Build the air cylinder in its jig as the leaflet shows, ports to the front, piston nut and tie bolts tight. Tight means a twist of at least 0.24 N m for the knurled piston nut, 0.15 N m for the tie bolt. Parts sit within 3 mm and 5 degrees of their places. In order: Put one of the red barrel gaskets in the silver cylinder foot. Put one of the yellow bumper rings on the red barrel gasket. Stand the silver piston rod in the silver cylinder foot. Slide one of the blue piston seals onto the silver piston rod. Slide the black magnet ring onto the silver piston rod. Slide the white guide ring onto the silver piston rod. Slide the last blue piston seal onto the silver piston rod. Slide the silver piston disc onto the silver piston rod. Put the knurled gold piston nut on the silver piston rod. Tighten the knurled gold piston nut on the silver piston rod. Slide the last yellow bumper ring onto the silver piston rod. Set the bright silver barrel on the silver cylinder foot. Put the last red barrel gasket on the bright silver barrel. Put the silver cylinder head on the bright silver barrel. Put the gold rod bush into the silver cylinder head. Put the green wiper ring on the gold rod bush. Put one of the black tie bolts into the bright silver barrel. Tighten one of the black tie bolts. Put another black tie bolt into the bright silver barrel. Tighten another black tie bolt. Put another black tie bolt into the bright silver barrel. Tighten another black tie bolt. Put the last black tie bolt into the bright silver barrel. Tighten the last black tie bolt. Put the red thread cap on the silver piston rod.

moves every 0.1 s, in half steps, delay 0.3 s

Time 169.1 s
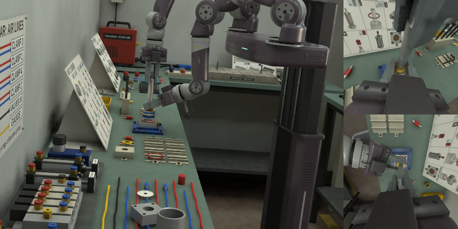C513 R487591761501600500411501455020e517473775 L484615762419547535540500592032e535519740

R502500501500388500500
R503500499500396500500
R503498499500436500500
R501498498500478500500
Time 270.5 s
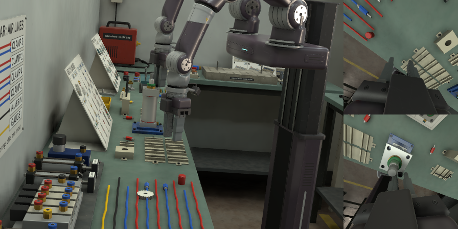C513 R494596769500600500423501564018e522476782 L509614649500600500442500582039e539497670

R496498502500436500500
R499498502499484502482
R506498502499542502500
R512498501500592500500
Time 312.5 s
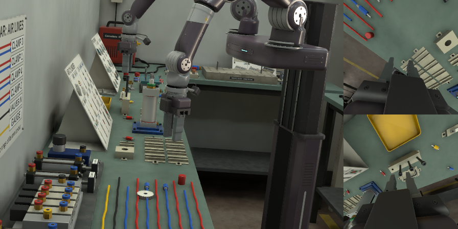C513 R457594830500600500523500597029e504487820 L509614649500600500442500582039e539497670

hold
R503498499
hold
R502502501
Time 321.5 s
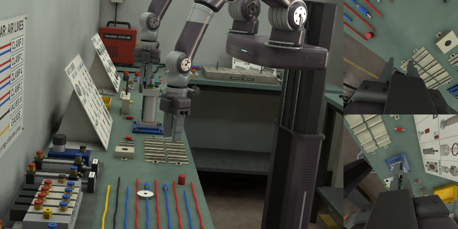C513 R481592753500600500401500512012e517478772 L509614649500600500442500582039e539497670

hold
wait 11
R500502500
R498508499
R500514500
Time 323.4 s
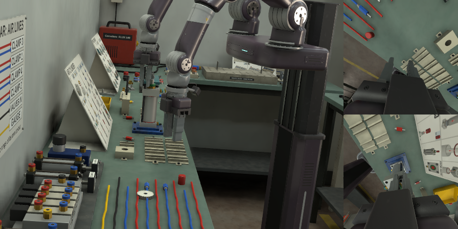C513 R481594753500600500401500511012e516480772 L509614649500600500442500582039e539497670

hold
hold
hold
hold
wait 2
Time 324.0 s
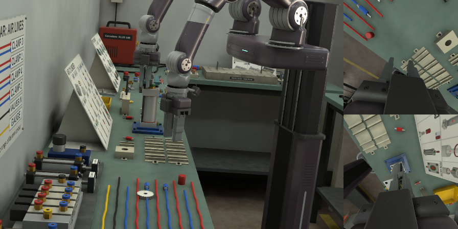C513 R481594753500600500401500511012e516480772 L509614649500600500442500582039e539497670

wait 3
R502500501
R502492501
R499490502
R502494501497500501500
R502504501
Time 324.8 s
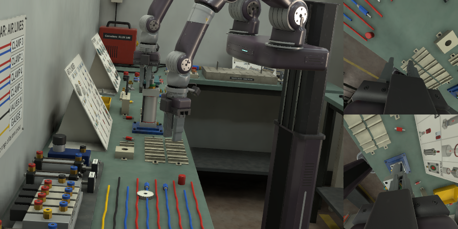C513 R481594753500600500401500511012e516480772 L509614649500600500442500582039e539497670

R500512500
R500512500
hold
hold
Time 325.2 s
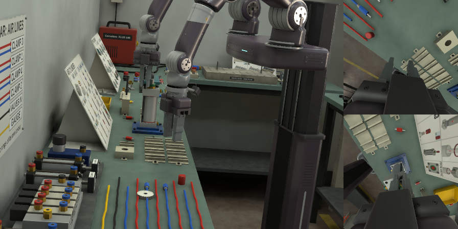C513 R481595753500600499401500512012e516479772 L509614649500600500442500582039e539497670

hold
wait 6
R502510501
R502512501
hold
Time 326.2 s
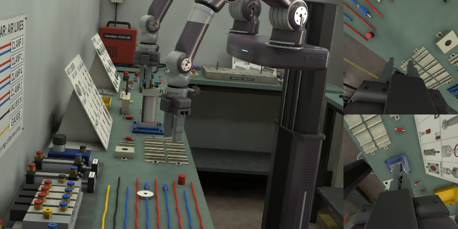C513 R481595753500600499401500512012e515480772 L509614649500600500442500582039e539497670

hold
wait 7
R499510504500548500500
R496508507500596500500
R494508508500612500500
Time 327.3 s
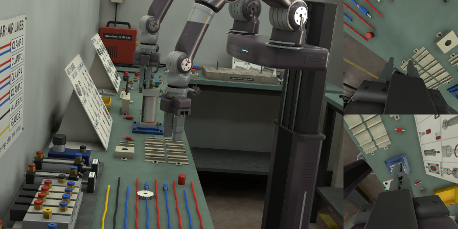C513 R481595752500600499401500512012e515480772 L509614649500600500442500582039e539497670

R493508510499614502500
R494508513499612502500
R497508512498602499500
R501508510498564499500
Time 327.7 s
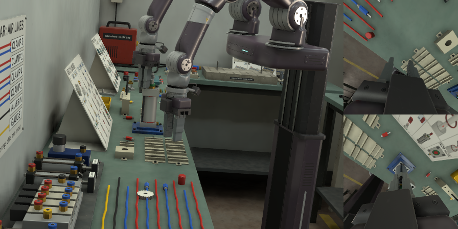C513 R479595753499600500430500572012e515481772 L509614649500600500442500582039e539497670

R500508507500518500514
R501508503500464500506
R503510499500420500500
R505502496500402500500
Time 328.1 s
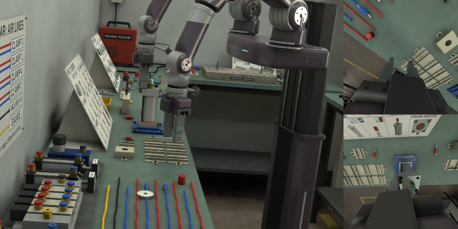C513 R479595754499600499482500598012e514481773 L509614649500600500442500582039e539497670

R509500497502398501500
R509500497502398501500
R511502498500398500500
R512502501500400500500
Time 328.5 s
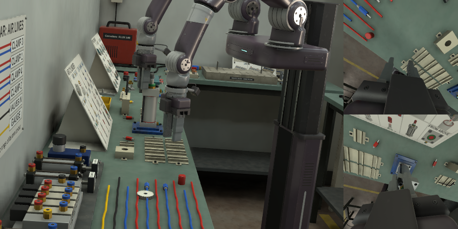C513 R479596754500600500430500572018e515481772 L509614649500600500442500582039e539497670

R512502503500410500500
R508502506500442500500
R506502506500486500482
R498502506500544500500
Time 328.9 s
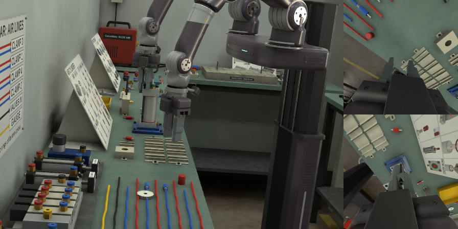C513 R481596752499600500401499511018e515481772 L509614649500600500442500582039e539497670

R491502506500592500500
R489502505500612500500
R491502506500616500500
R493502510500618500500
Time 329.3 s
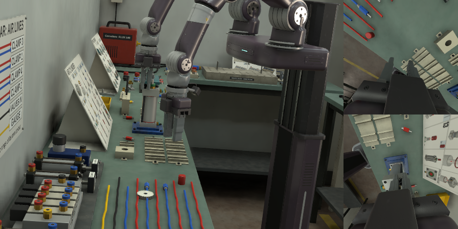C513 R481596753500600500400500500012e515481772 L509614649500600500442500582039e539497670

R495502511498616499500
R497502512499614502500
R497502512500604500500
R499502509500566500500
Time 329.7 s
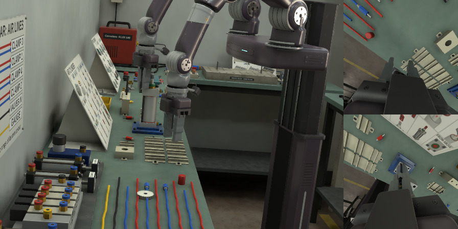C513 R479596754500600500444500583012e514482773 L509614649500600500442500582039e539497670

R498502506500520500514
R500502500500460500506
R502502497502410501500
R504504493499390502500
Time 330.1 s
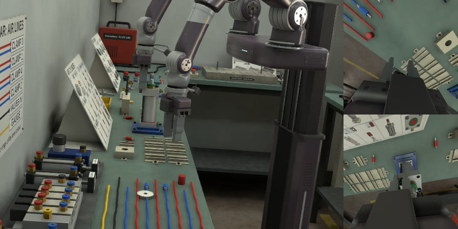C513 R479596755500600500500500600012e514482773 L509614649500600500442500582039e539497670

R507504493500386500500
R511502495500384500500
R511502498500386500500
R512502501500390500500
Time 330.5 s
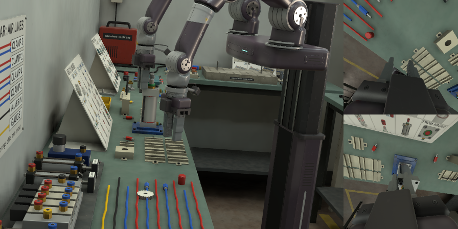C513 R479596754500600500439500579018e514482772 L509614649500600500442500582039e539497670

R512502501500398500500
R509502504500436500500
R506502506500482500482
R499502504500542500500
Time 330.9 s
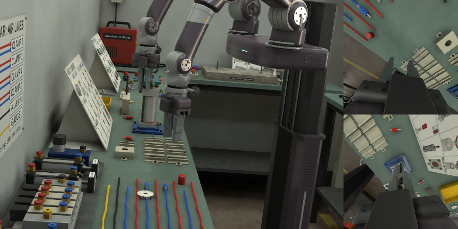C513 R481596752500600500400500505018e515481772 L509614649500600500442500582039e539497670

R496502507500594500500
R493502507500614500500
R493502510500616500500
R495502511500618500500
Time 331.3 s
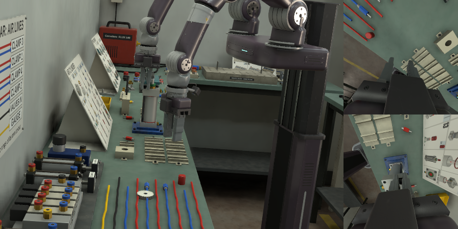C513 R481596752500600500400500499012e515481772 L509614649500600500442500582039e539497670

R495502511500616500500
R497502512500614500500
R498502513499604502500
R499502509500568500500
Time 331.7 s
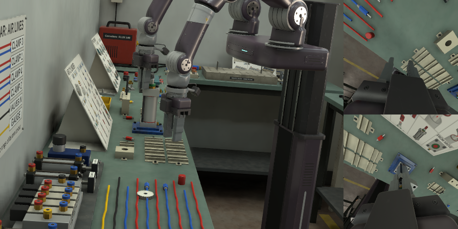C513 R479596753500600500444500583012e514482773 L509614649500600500442500582039e539497670

R500502507500528500500
hold
R501502506500504500500
hold
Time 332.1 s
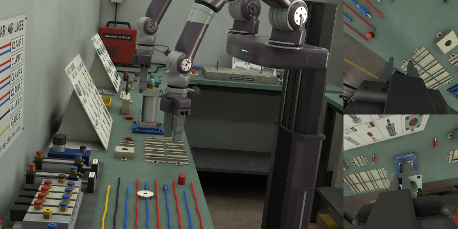C513 R479596755500600500502500600012e514482773 L509614649500600500442500582039e539497670

hold
R501500503500452500514
R501498498502404501506
R502498497502388501500
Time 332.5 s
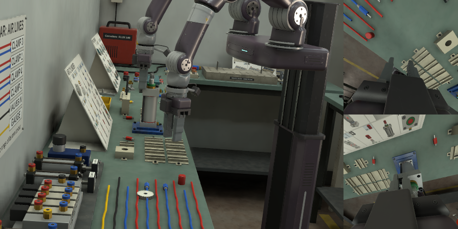C513 R479596755500600500504500600012e514482773 L509614649500600500442500582039e539497670

R506498494500386500500
R511498495500386500500
R511498498500386500500
R510498499500388500500
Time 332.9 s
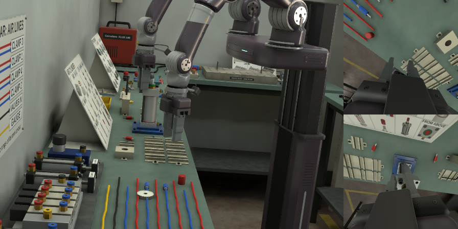C513 R479596754500600500439500579026e515482772 L509614649500600500442500582039e539497670

R509498501500398500500
R506498502500436500500
R503498502500484500482
R498498503499544502500
